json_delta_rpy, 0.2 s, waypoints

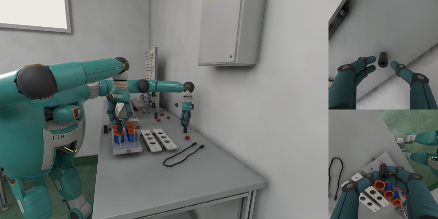R 399 72 170, -4 0 -100, -99 -16 4, 14, tips 0 -16 145, 12 16 146, -12 15 147. L 561 523 59, -1 -2 -100, 5 100 -2, 33, tips 0 25 146, 12 -24 146, -12 -25 146. Base. Camera 873 -506 390, -41 89 -22, 91 42 2

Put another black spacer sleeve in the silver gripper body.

{"right": {"position": {"x": -0.4, "y": 0.2, "z": -1.0}, "rotation": {"roll": -0.7, "pitch": -0.5, "yaw": -0.3}, "grip": 0.00, "thumb": {"thumb_x": 0.0, "thumb_y": 11.3, "thumb_z": -4.4}, "index": {"index_x": 0.0, "index_y": -8.1, "index_z": -2.7}, "middle": {"middle_x": 0.0, "middle_y": -10.4, "middle_z": -3.6}}, "left": {"position": {"x": -0.8, "y": -0.5, "z": -12.0}, "rotation": {"roll": -0.1, "pitch": -0.2, "yaw": -0.2}, "grip": 0.22, "thumb": {"thumb_x": 0.0, "thumb_y": -5.0, "thumb_z": -1.0}, "index": {"index_x": 0.0, "index_y": 3.0, "index_z": 0.0}, "middle": {"middle_x": 0.0, "middle_y": 3.0, "middle_z": 0.0}}, "base": {"forward": 0.0, "left": 0.1, "turn_left": 0.0}}
